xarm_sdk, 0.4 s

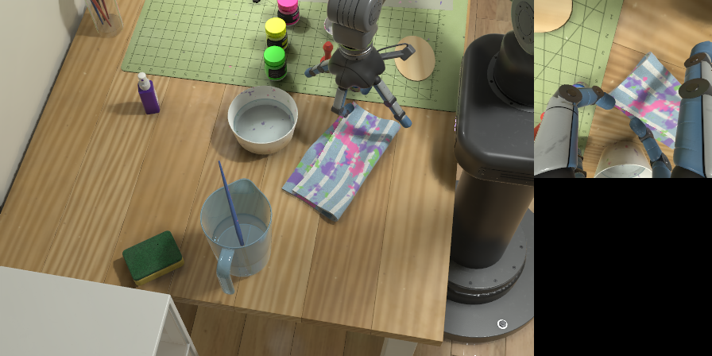R 335 69 55, -7 4 -100, 45 89 1, 34, tips 0 -25 133, 110 0 133, 0 25 132, -114 0 129. Camera 278 918 1226, 15 -48 -86, -98 -19 -6
arm.set_servo_cartesian([335.0, 69.4, 55.0, 179.7, -4.7, 153.5])
arm.set_gripper_position(195)
arm.move_thumb(0.0, -25.2, 132.5)
arm.move_index(110.1, -0.3, 133.1)
arm.move_middle(0.1, 25.2, 132.5)
arm.move_ring(-114.2, -0.1, 129.4)

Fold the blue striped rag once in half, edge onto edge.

arm.set_servo_cartesian([311.4, 109.2, 124.0, 179.8, -1.0, 130.8])
arm.set_gripper_position(198)
arm.move_index(114.7, -0.3, 129.5)
arm.move_middle(0.3, 25.2, 132.8)
arm.move_ring(-114.9, -0.2, 129.5)
